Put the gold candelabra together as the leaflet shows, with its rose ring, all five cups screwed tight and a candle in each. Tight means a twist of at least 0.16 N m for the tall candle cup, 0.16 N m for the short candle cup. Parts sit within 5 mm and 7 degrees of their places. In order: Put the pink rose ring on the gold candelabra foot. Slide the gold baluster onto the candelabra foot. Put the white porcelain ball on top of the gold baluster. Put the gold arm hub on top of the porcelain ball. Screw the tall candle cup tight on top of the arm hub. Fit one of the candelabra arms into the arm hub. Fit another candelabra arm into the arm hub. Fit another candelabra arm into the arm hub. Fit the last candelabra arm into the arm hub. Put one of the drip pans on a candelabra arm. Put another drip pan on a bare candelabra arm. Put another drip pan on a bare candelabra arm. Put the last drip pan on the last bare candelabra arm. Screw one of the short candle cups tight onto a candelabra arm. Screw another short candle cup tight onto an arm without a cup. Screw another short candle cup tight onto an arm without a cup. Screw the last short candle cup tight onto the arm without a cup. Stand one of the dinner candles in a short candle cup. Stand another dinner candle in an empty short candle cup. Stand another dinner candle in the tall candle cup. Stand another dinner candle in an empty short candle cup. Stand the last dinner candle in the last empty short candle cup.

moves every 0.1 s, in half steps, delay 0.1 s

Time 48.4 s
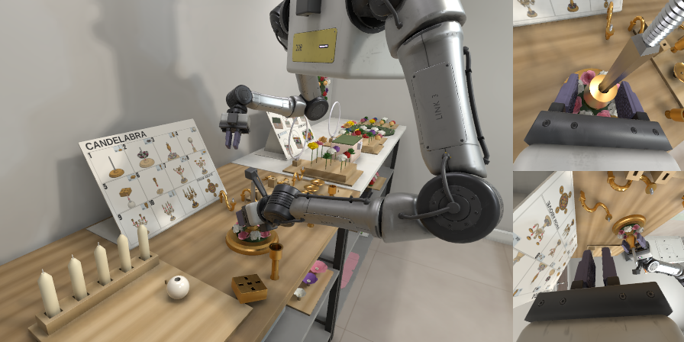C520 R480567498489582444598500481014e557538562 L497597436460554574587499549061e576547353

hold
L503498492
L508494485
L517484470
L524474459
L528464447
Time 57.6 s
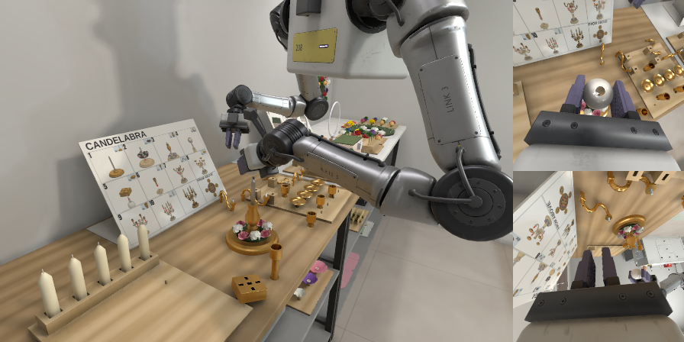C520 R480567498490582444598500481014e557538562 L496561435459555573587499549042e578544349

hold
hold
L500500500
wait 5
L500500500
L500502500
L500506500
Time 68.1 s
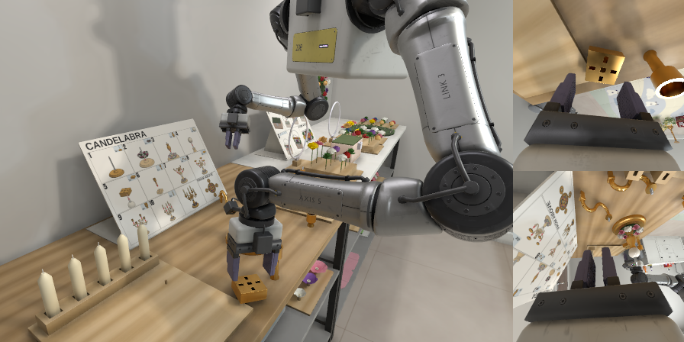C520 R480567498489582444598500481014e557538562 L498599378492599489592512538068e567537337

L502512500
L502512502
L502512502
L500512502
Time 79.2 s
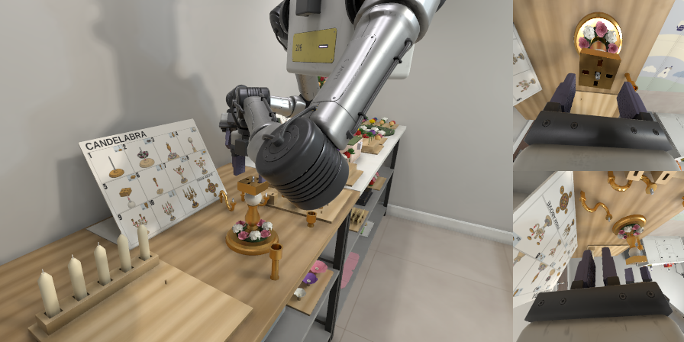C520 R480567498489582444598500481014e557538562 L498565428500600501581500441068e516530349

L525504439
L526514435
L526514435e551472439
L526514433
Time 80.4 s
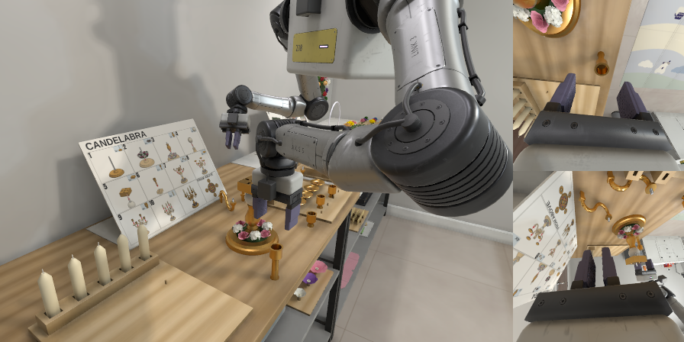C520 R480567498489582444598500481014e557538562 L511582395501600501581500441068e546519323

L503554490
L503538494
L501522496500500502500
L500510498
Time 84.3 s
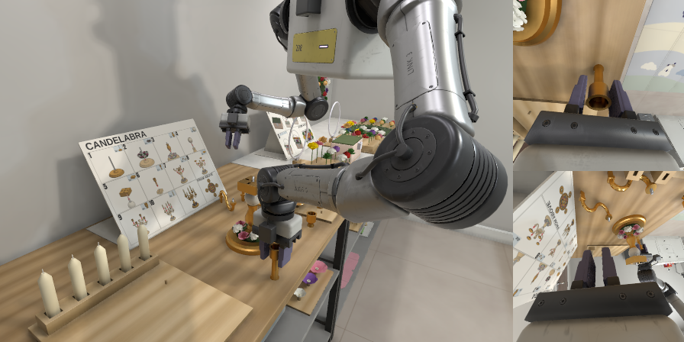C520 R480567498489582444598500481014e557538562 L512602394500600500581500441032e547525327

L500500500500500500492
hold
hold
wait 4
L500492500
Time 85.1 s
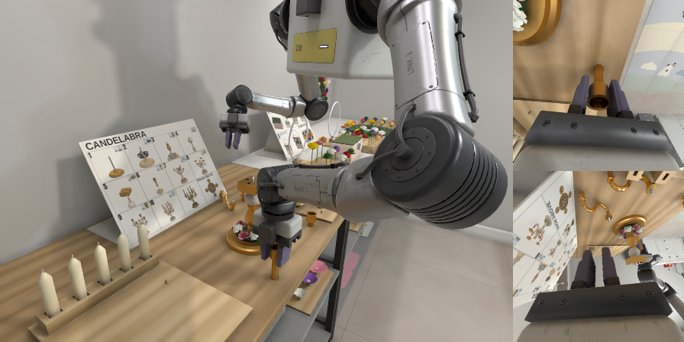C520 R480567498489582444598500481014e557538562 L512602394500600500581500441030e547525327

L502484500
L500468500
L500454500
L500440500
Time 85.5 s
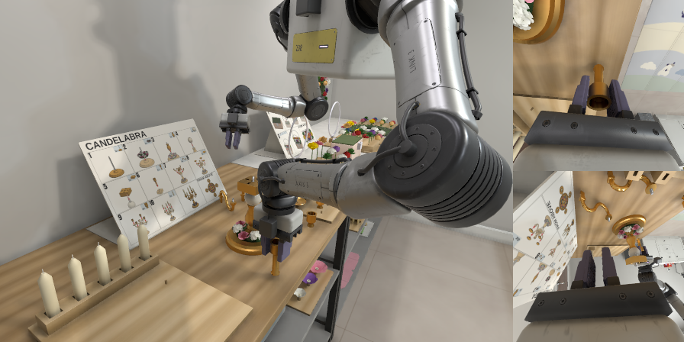C520 R480567498489582444598500481014e557538562 L512596394500600500581500441030e548523326

L500434500e492474483
L497430504
L497432508
L496434512
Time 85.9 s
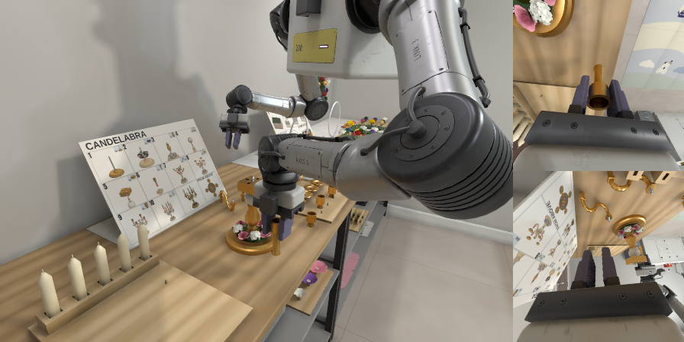C520 R480567498489582444598500481014e557538562 L511582395500600500581500441030e546518323

L496434516
L493434521
L492436525e463494507
L490438529
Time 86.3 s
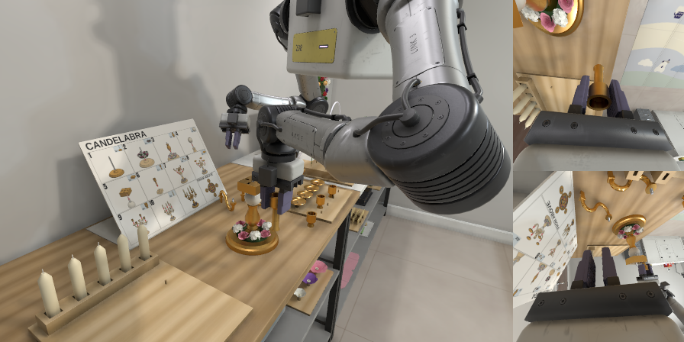C520 R480567498489582444598500481014e557538562 L510569399500600500581500441030e541517323

L487440532
L486444538
L485448544
L483456550
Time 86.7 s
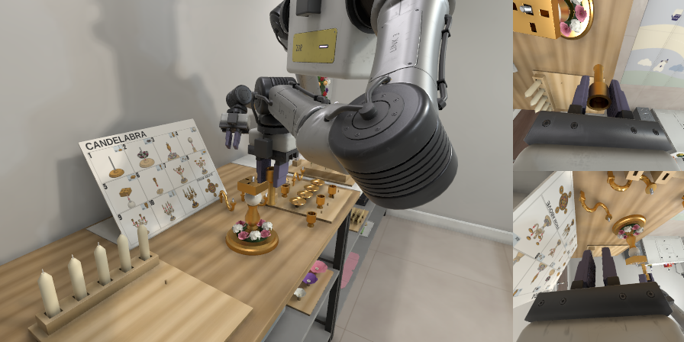C520 R480567498489582444598500481014e557538562 L508557406500600500581500441030e531518328

L480466556
L479480562e427512554
L478490566e419498555
L476498567
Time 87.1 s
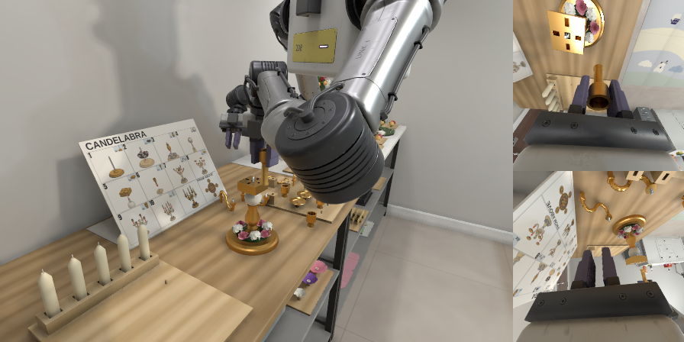C520 R480567498489582444598500481014e557538562 L504552418500600500581500441030e516520339

L476504565e445510561
L481506560
L485504550
L489504537
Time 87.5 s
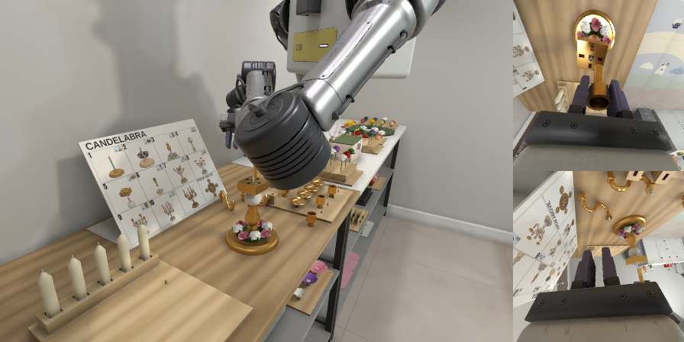C520 R480567498489582444598500481014e557538562 L499553431500600500581500441030e506523351

L493502523
hold
hold
L500500500
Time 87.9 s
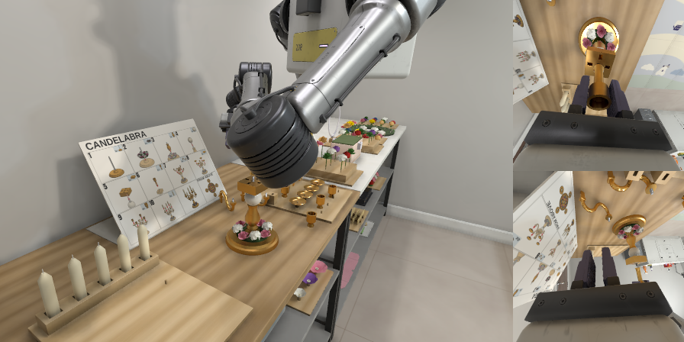C520 R480567498489582444598500481014e557538562 L498554434500600500581500441030e505524354

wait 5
L498500498
L498502498
L498504498
L500504498
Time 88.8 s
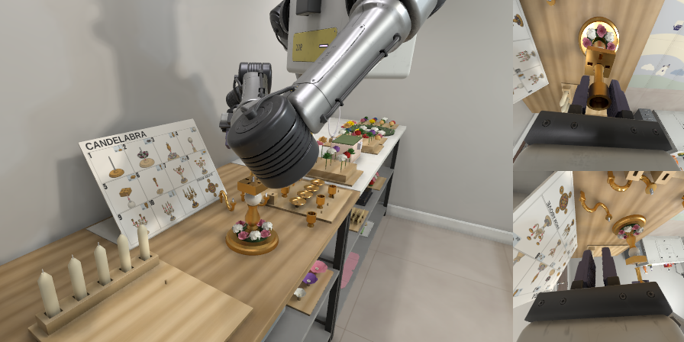C520 R480567498489582444598500481014e557538562 L498554433500600500581500441030e505524354

L500504500
L500504500
L500504500
L500504500
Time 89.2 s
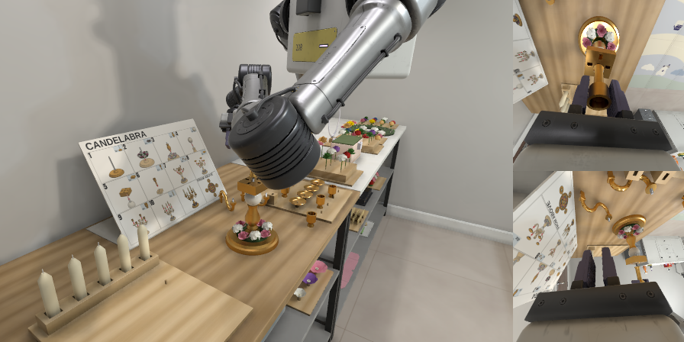C520 R480567498489582444598500481014e557538562 L498555433500600500581500441030e506524353

L500504500
L500504500
L500504500
L500504500
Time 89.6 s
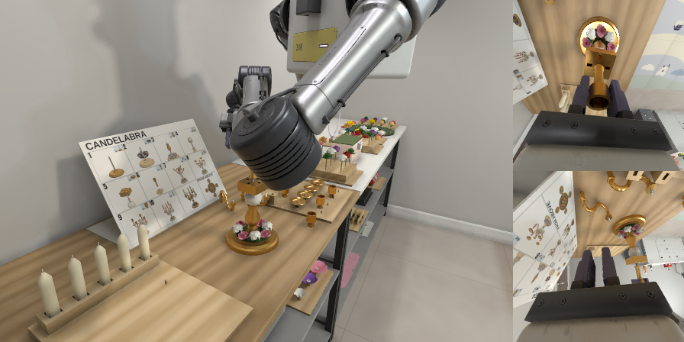C520 R480567498489582444598500481014e557538562 L498556433500600500581500441030e506525353

L500504500
L500504500
L500504500
L500504500
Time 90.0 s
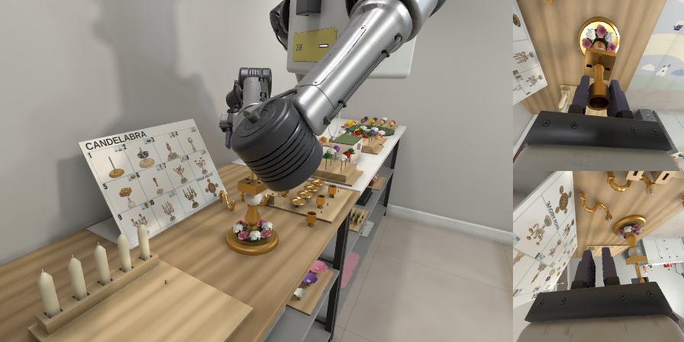C520 R480567498489582444598500481014e557538562 L498557433500600500581500441030e506525353

L500504500
L500504500
L500500500
hold
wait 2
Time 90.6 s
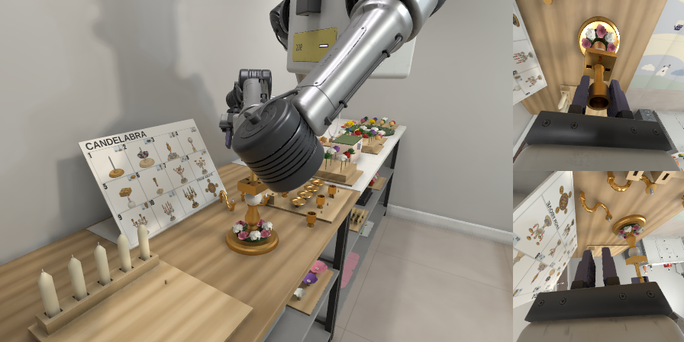C520 R480567498489582444598500481014e557538562 L498557433500600500581500441030e507525353

hold
hold
L500500500500500500505
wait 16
L500500500500508500500
L500500500500520500500
L500500500500528500500
L500500500500532500500
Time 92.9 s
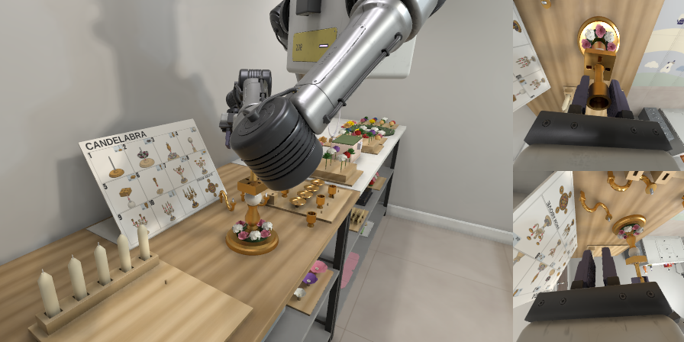C520 R480567498489582444598500481014e557538562 L498557433500600500574500432030e506524353

L500500500500534500500
L500500500500534500500
L500500500500532500500
L500500500500532500500
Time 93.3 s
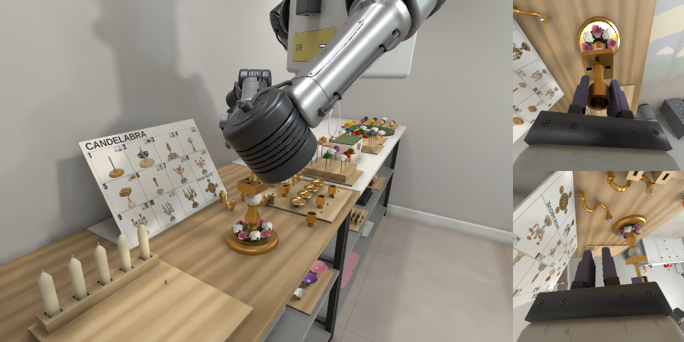C520 R480567498489582444598500481014e557538562 L498557433500600500556500417030e503521352

L500500500500532498500
L500500500500532498500
L500500498500534500500
L502500500500534500500
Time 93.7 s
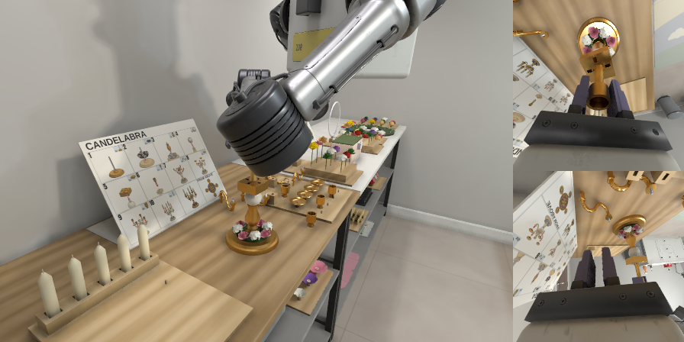C520 R480567498489582444598500481014e557538562 L498557433500600500535500406030e501518352

L502500500500532500500
L502500498500532500500
L502500500500532500500
L500500500500532500500
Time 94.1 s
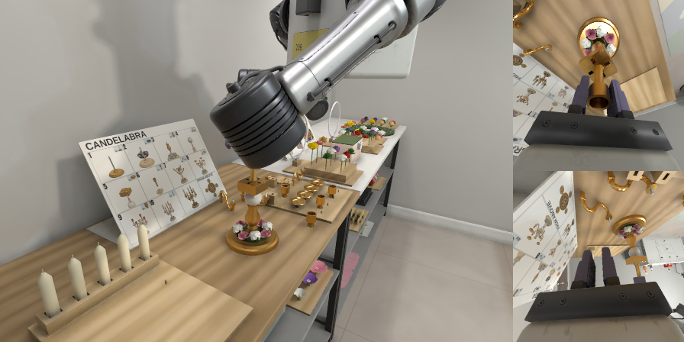C520 R480567498489582444598500481014e557538562 L498557433500600500513500401030e499515352

L500500500500534500500
L500500500500534500500
L500500500500526500500
hold
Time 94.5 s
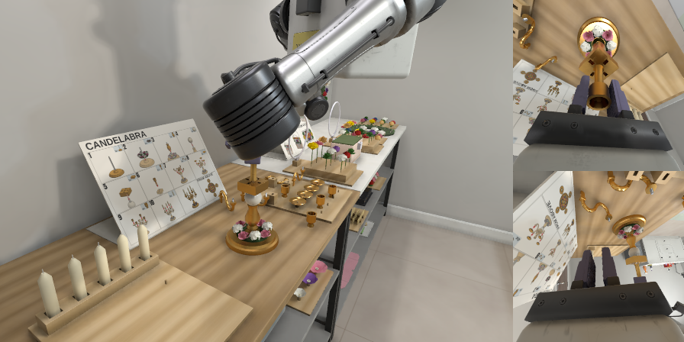C520 R480567498489582444598500481014e557538562 L498557433500600500491500400030e497513352

hold
hold
L500500500500518500500
L500500500500548500500
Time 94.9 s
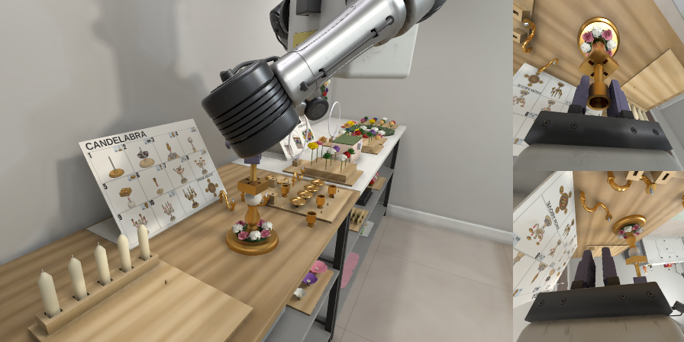C520 R480567498489582444598500481014e557538562 L498557433500600500486500401030e497512352

L502500500500572500500
L502500500500580500500
L502500500500582500500
L502500500500584500500
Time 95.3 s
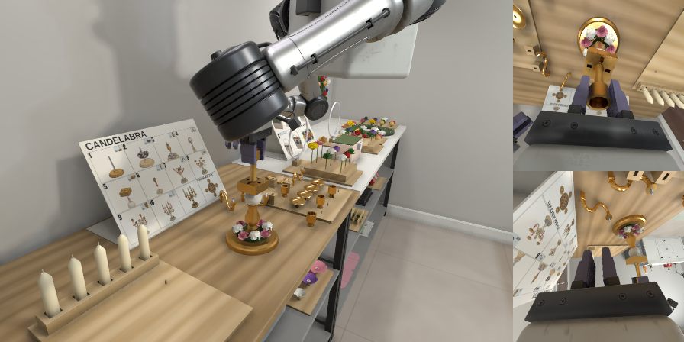C520 R480567498489582444598500481014e557538562 L498557434500600500437500422030e492505352

L502500500500582500500
L502500500500582500500
L502500500500582500500
L502500500500582500500
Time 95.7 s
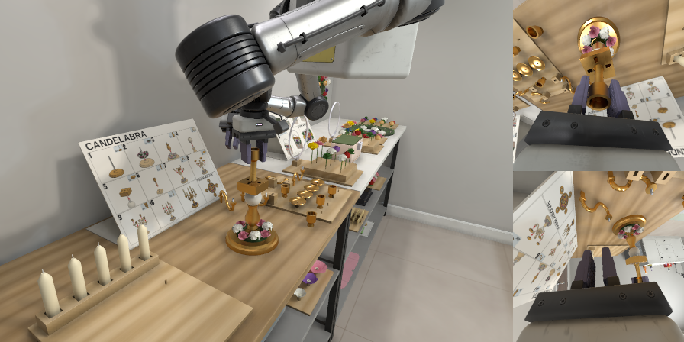C520 R480567498489582444598500481014e557538562 L498558434500600500405500470030e488498354

L502500500500582500500
L502500500500582500500
L502500498500582500500
L502500498500582500500
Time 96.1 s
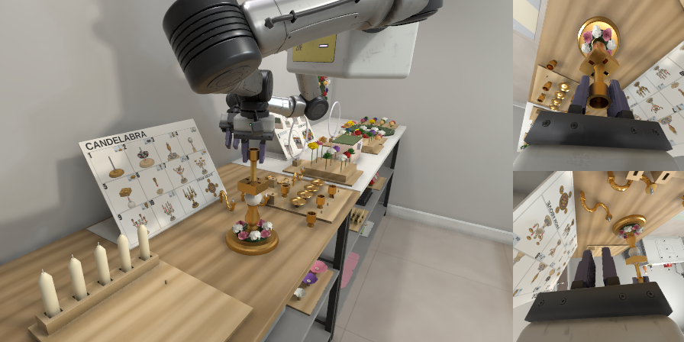C520 R480567498489582444598500481014e557538562 L499558434500600500404500527030e484491356

L502500498500582502500
L502500500500582502500
L500500500500582500500
L500500500500582500500
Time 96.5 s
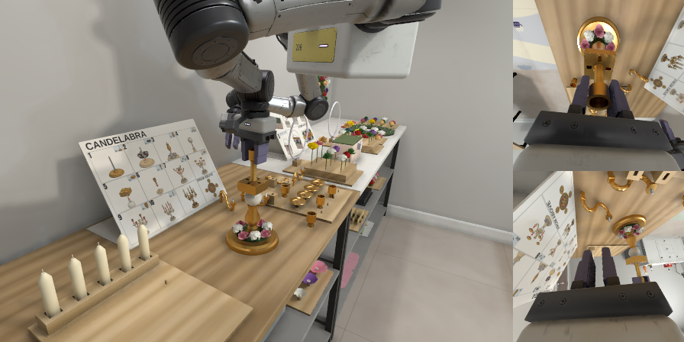C520 R480567498489582444598500481014e557538562 L499558434500600500435500576030e480483359

L500500500500582500500
L500500500500582500500
L500500500500582502500
L500500500500582502500
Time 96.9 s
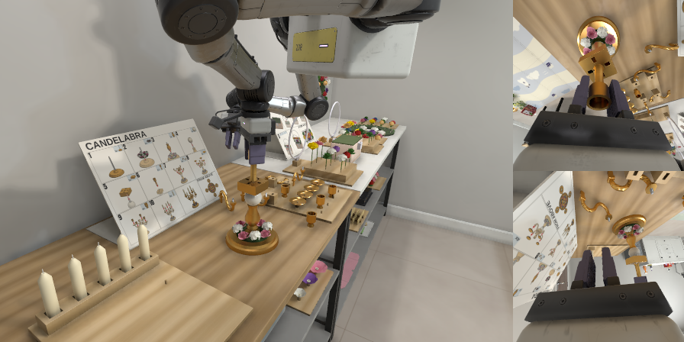C520 R480567498489582444598500481014e557538562 L499558433500600500487500599030e477475364

L500500500500582500500
L500500500500582500500
L500500500500582500500
L500500500500582500500
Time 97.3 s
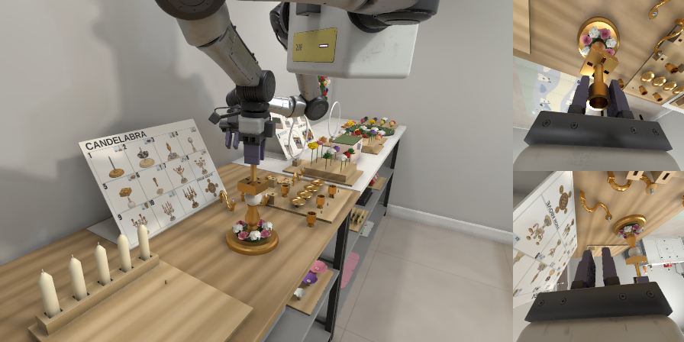C520 R480567498489582444598500481014e557538562 L499558433500600500544500590030e474466370

L498500500500582500500
L498500500500582500500
L498500500500582502500
L498500500500582502500
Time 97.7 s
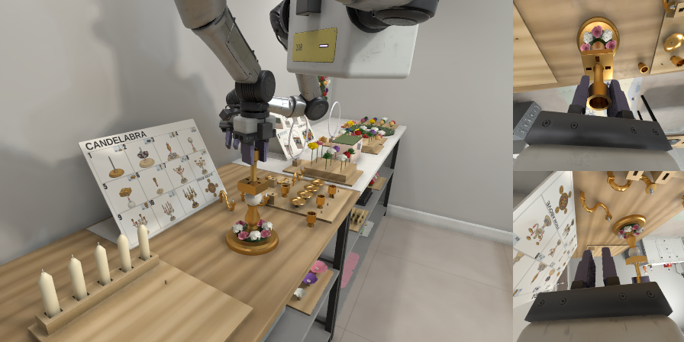C520 R480567498489582444598500481014e557538562 L499558433500600500586500551030e472457377

L500500500500564500500
L500500500500534500500
hold
hold
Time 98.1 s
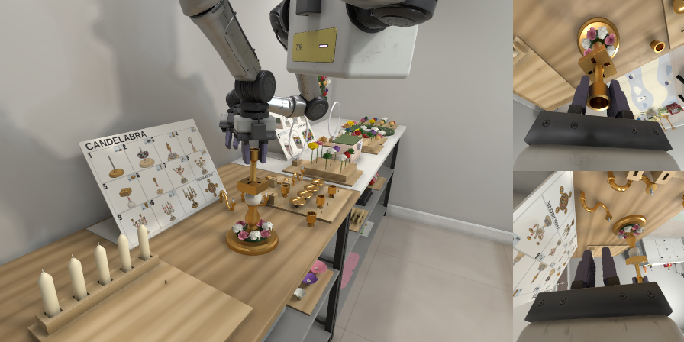C520 R480567498489582444598500481014e557538562 L499558433500600500597500524030e472453382

L500500500500500500516
hold
hold
hold
hold
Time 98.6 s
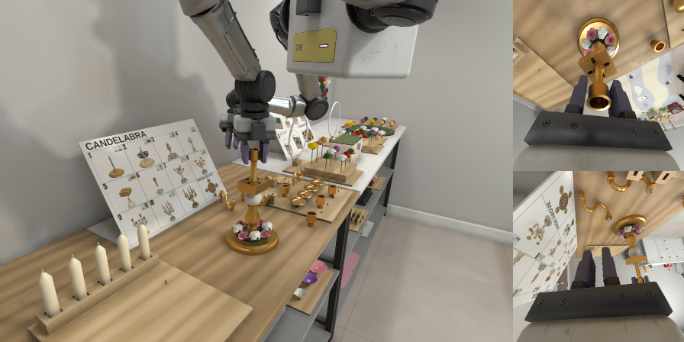C520 R480567498489582444598500481014e557538562 L499558433500600500597500524044e472453382

hold
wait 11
L500500500500486500500
L500500502500462500500
L500500502500442500500
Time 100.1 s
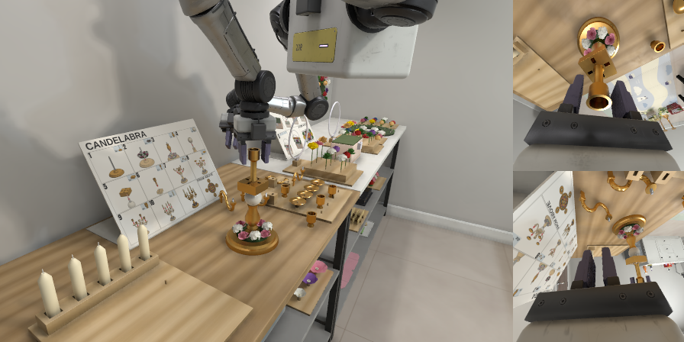C520 R480567498489582444598500481014e557538562 L499558433500600500595500530046e472454381

L500500500500434500500
L500500500500434500500
L500500500500434500500
L500500502500436500500
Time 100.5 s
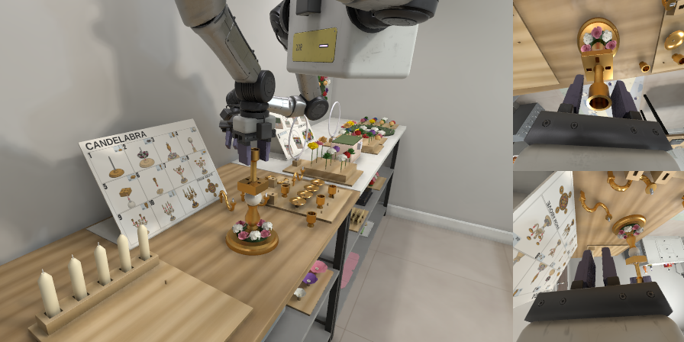C520 R480567498489582444598500481014e557538562 L499558433500600500572500569046e473461374

L500500502500436500500
L500502502500436500500
L500502500500434500500
L500500500500434500500
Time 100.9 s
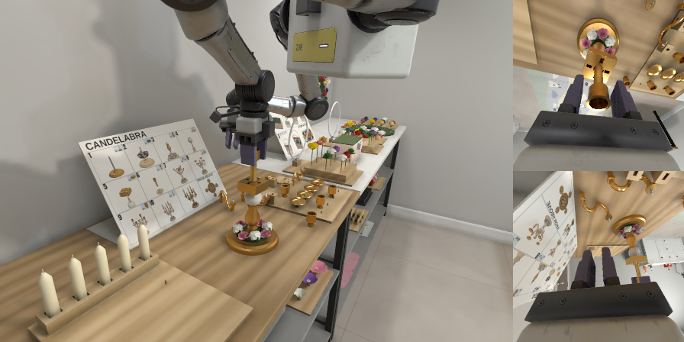C520 R480567498489582444598500481014e557538562 L498558433500600500534500594046e475468368

L500500500500434500500
L500500500500436500500
L500500500500436500500
L500500500500434500500
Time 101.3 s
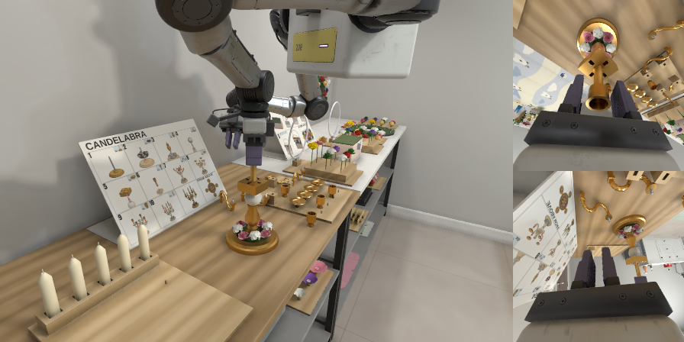C520 R480567498489582444598500481014e557538562 L498558433500600500488500599046e477475363

L500500500500434500500
L500500500500434500500
L500500500500436500500
L500502500498436500500
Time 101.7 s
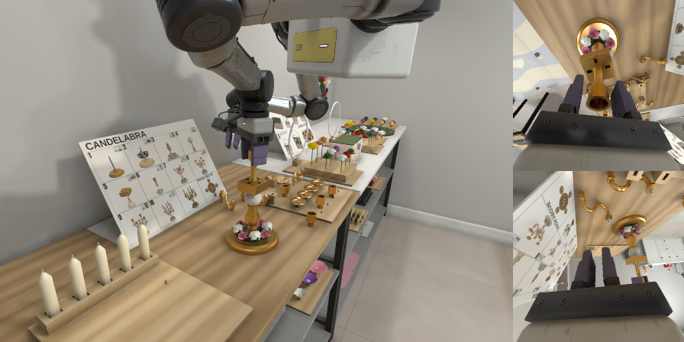C520 R480567498489582444598500481014e557538562 L498558433500600500444500583046e480482359

L500502500498434500500
L500500500500434500500
L502500500500434500500
L502500500500436500500
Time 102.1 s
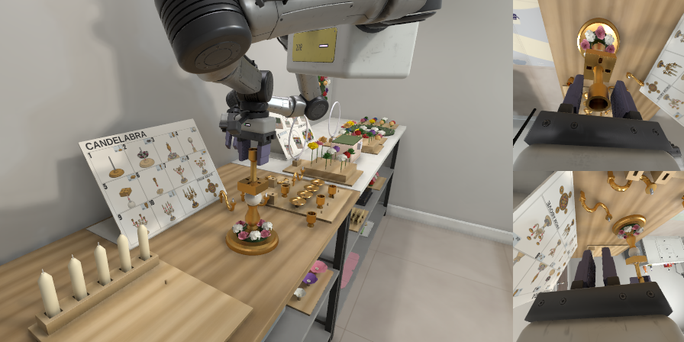C520 R480567498489582444598500481014e557538562 L498558433500600500413500549046e483489356

L500500502500436502500
L500500500500436502500
L500500500500434500500
L500500500500434500500
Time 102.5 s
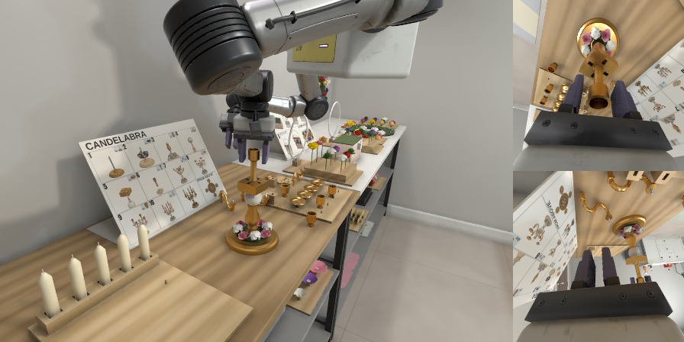C520 R480567498489582444598500481014e557538562 L499558433500600499400500505046e486495354

L500500500500448500500
L500500500500474500500
hold
L498500500500500500500
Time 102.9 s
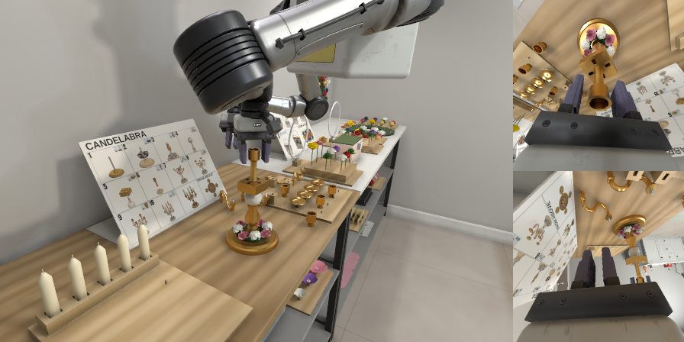C520 R480567498490582444598500481014e557538562 L499558433500600499403500476046e488499354

hold
hold
hold
hold
L500500500500500500496
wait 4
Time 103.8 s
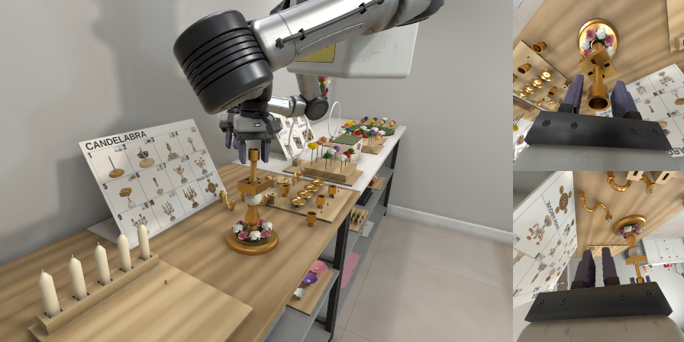C520 R480567498489582444598500481014e557538562 L498558433500600499403500476042e488499353

L500500500500500500496
hold
L500500500500500500496
hold
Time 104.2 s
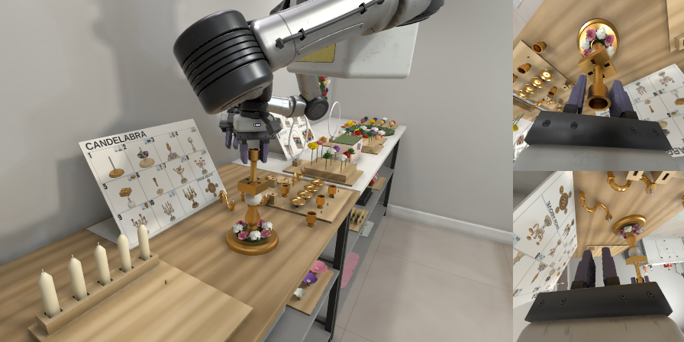C520 R480567498489582444598500481014e557538562 L498558433500600499403500476034e488499353

L500500500500500500496
hold
L500500500500500500496
hold
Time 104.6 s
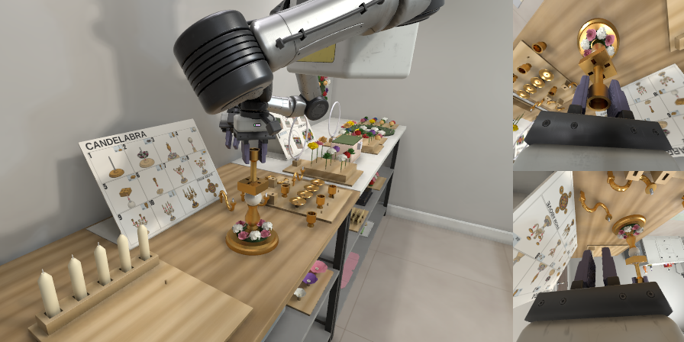C520 R480567498489582444598500481014e557538562 L498558433500600499403500476030e488499353

L500500500500500500496
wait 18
L500500500500518500500
L500500500500550500500
L500500500500574500500
L500500500500584500500
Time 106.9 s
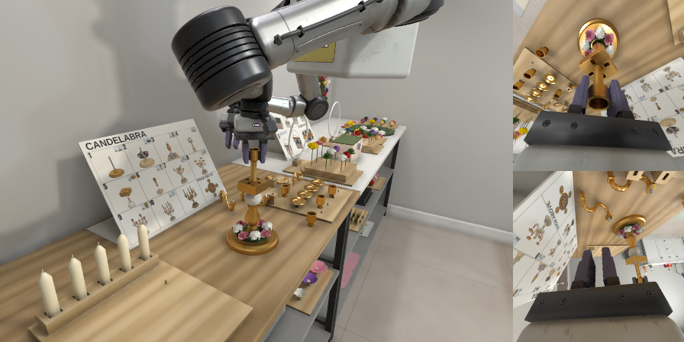C520 R480567498489582444598500481014e557538562 L498558433500600500400500498030e486495354

L500500500500584500500
L500500500500584500500
L500500500500584500500
L500500500500586500500
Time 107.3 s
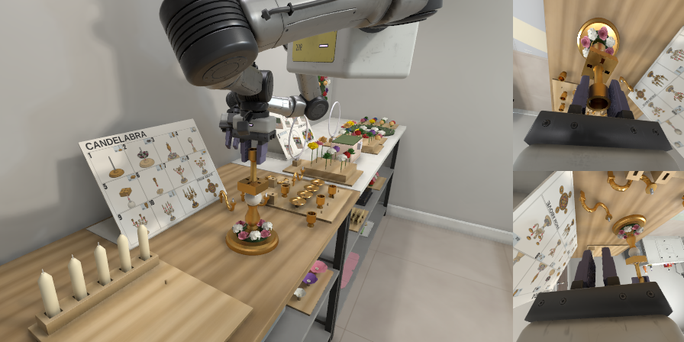C520 R480567498489582444598500481014e557538562 L498558433500600500416500554030e482487357

L500500500500584500500
L500500500500584500500
L500500500500584500500
L500500500500586502500
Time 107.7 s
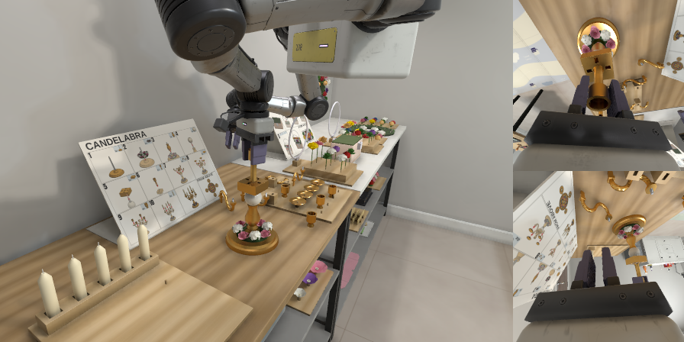C520 R480567498489582444598500481014e557538562 L498558433500600500461500592030e478479361

L500500500500584502500
L500500500500584500500
L500500500500584500500
L500500500500584500500
